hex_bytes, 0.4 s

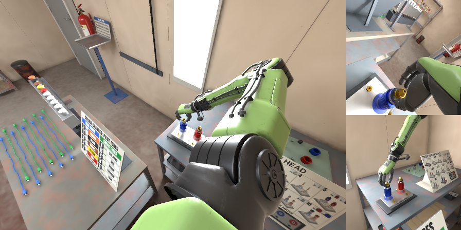R 65 654 517, 2 99 11, -92 -2 38, 32, tips 15 23 125, 24 70 125, 7 70 125, -10 40 66. Base. Head -52 50. Camera 1641, 0 77 64, 100 0 0

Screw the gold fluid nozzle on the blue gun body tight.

802806807800800800C607FE84C8008007BF8008007B5801800800800800800800800800
